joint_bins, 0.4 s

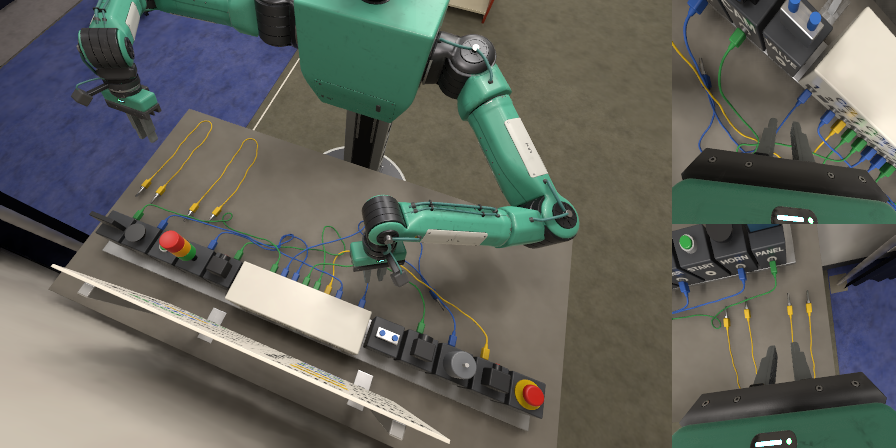R joints 98 86 -84 123 90 -90 36, 471 -445 191, 25 1 -97, 0 -100 -1, 21. L joints 74 44 -69 112 67 -104 93, 580 215 110, 23 12 -96, 51 -86 1, 21. Torso joints 567. Base. Camera 784 187 819, -38 -13 -91, -37 93 2

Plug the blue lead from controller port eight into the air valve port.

128 128 128 128 128 127 128 49 119 179 135 140 134 132 150 48 127 128 128 128
